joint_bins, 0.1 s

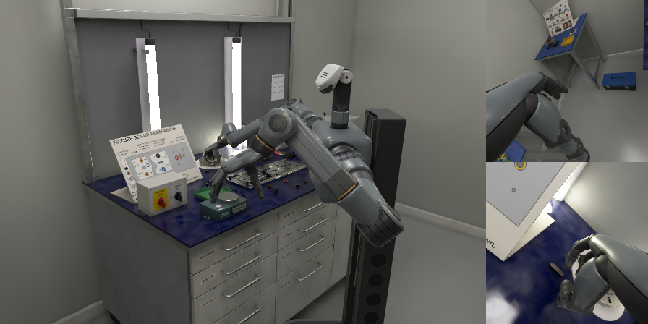R joints 51 97 -78 90 66 -34 61, 570 -613 46, 1 1 -100, 84 -55 0, 9, tips 18 29 107, 25 64 109, 6 44 75, -13 40 67. L joints -14 76 56 126 88 -98 22, 405 451 326, 0 0 -100, -100 0 0, 96, tips 17 13 122, 29 -106 123, 6 -107 125, -18 -107 121. Torso joints 638. Base. Camera 380 1399 733, 1 -95 -32, -100 -1 0

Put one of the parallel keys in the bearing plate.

129 122 129 122 122 118 142 22 128 128 128 128 128 128 128 128 128 128 128 128 128 128 128 128 128 128 128 255 128 128 128 128 128 128 128 128 128 128 128 128 128 128 128 128
